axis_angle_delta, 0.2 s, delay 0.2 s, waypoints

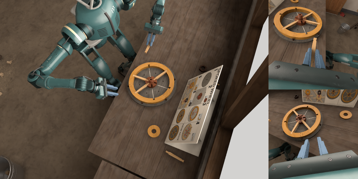R 447 -289 934, 45 54 -71, 77 -64 0, 28. L 362 101 891, 22 -72 -65, -96 -29 0, 13. Base. Camera 1000 -524 2081, -37 24 -90, 73 67 -12

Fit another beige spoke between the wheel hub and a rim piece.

right position: 0.0 0.0 0.0
left position: 1.2 -2.9 0.0; rotation: -0.04 -0.06 1.00 7.0; gripper: 0.0
base: 0.0 0.0 0.0
